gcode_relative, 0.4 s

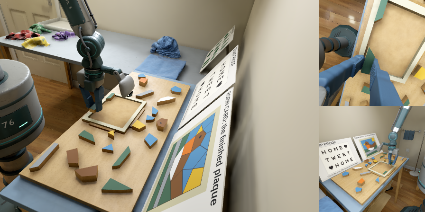R 366 231 68, 0 0 -100, 96 28 0, 21. Camera 887 -199 554, -41 71 -58, 83 55 9

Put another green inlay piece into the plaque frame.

G91 G1 X-1.5 Y-3.5 Z-15.1 A0.0 B0.0 C0.0 S18.0
